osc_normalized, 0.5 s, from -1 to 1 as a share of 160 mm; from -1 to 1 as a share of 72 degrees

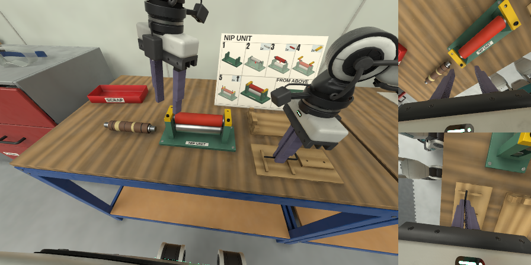R 385 -199 57, 0 0 -100, 100 -2 0, 5. L 459 125 167, 1 15 -99, -54 -83 -13, 58. Base. Head 6 46. Camera 150 8 375, 69 7 -72, 10 -100 0

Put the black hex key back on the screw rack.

[0.000, 0.005, -0.182, 0.000, 0.000, 0.000, 1.00, 0.104, 0.290, -0.082, 0.198, -0.230, 0.724, 0.00, 0.000, 0.000, 0.000, 0.000, 0.000]
